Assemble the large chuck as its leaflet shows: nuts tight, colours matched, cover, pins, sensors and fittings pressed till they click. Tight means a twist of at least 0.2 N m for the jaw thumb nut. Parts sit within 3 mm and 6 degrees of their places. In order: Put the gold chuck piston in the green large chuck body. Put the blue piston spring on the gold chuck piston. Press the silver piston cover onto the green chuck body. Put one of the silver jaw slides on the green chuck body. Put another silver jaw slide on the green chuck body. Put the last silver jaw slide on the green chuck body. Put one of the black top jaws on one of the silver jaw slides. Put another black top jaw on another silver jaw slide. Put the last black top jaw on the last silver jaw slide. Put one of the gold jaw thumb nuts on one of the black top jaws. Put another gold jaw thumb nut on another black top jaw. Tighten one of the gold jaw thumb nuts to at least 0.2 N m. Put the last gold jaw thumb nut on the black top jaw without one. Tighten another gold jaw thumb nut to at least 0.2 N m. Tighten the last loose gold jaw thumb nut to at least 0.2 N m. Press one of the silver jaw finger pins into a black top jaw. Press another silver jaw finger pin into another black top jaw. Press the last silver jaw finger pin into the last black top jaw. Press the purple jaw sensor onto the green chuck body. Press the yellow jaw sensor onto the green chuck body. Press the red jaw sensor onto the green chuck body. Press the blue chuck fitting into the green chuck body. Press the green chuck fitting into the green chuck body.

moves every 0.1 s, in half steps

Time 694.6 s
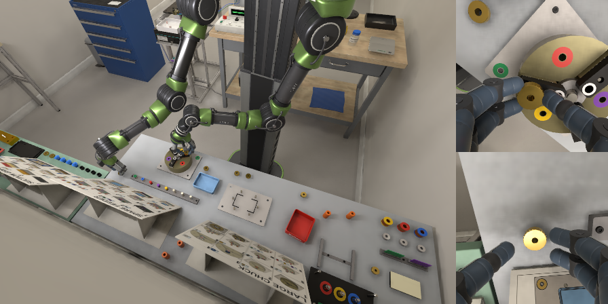C554 R351728393500600500592500461034t500474646i512525646m488525646e431657442 L438714408500600500404500472016t500517645i512484646m488485646e541670419

R502514501
R502512501
R502512501
R502512501
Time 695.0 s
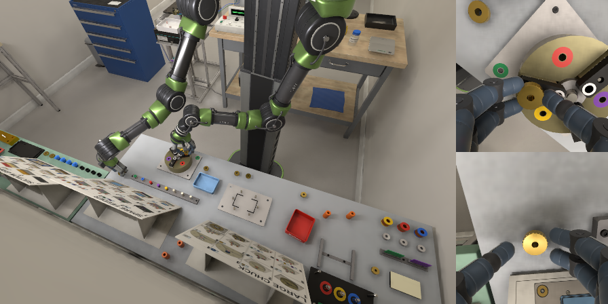C554 R351730393500600500592500461034t500474646i512525646m488525646e431657442 L438714408500600500404500472016t500517645i512483646m488485646e541670419

R502512501
R504510502
R504506502
R502504501
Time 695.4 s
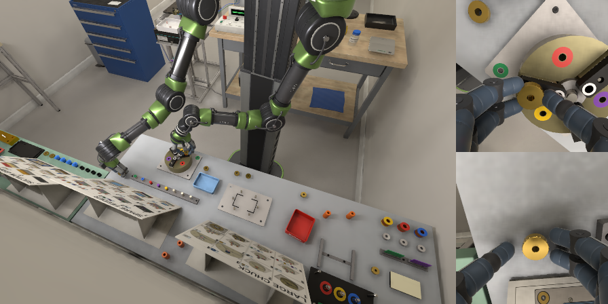C554 R351732393500600500592500461034t500474646i512525646m488525646e431656441 L438714408500600500404500472016t500517645i512483646m488485646e541670419

R503504499
hold
R504504500
R502498501t500499499 L502498501
Lm500507498
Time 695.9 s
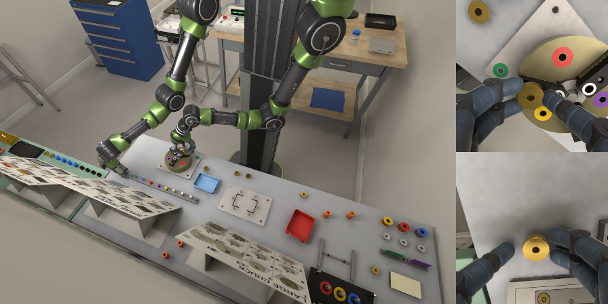C554 R350733393499600500592501461034t500474646i512525646m488525646e430656441 L439714408500600500404500472016t500517645i512484646m488485646e541670419

hold
hold
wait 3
Rt500503500i500497500m500498500
R504496500t500501500i500498500
